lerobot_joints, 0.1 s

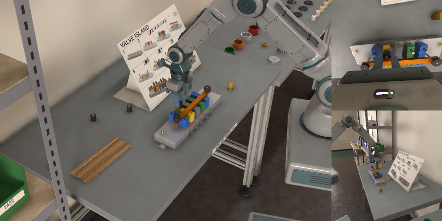R joints 2 44 -11 101 13 36 0, 574 -96 96, 0 0 -100, -35 -94 0, 21. Torso joints 601. Base. Camera 297 1271 1148, 18 -77 -62, -97 -23 0
{"j1.pos": 2.2, "j2.pos": 43.8, "j3.pos": -11.2, "j4.pos": 101.2, "j5.pos": 12.9, "j6.pos": 36.2, "j7.pos": -0.5, "grip.pos": 19, "t1.pos": 601.2, "forward.pos": 0.0, "left.pos": 0.0, "turn_left.pos": 0.0}

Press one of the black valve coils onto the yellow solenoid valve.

{"j1.pos": 2.3, "j2.pos": 44.3, "j3.pos": -11.1, "j4.pos": 101.2, "j5.pos": 13.0, "j6.pos": 35.7, "j7.pos": -0.6, "grip.pos": 1, "t1.pos": 601.2, "forward.pos": 0.0, "left.pos": 0.0, "turn_left.pos": 0.0}
